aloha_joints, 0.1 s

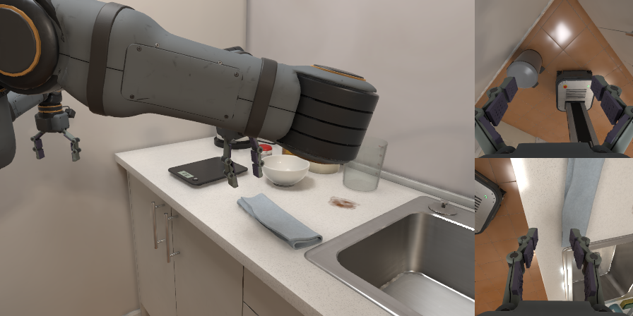R joints -1 77 124 68 -94 -6, 415 -388 145, 12 -14 -98, 60 -78 19, 50. L joints 50 0 54 0 -104 0, 641 216 63, 0 0 -100, 0 -100 0, 106. Torso joints 747. Camera -269 -468 412, 94 13 -32, 14 -99 1
[0.880, 0.000, 0.938, -0.002, -1.818, 0.000, 1.00, -0.022, 1.343, 2.163, 1.179, -1.648, -0.097, 0.47, 0.747]

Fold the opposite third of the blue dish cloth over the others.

[0.881, 0.000, 0.938, -0.001, -1.818, 0.000, 1.00, 0.004, 1.328, 2.164, 1.193, -1.689, -0.099, 0.47, 0.747]
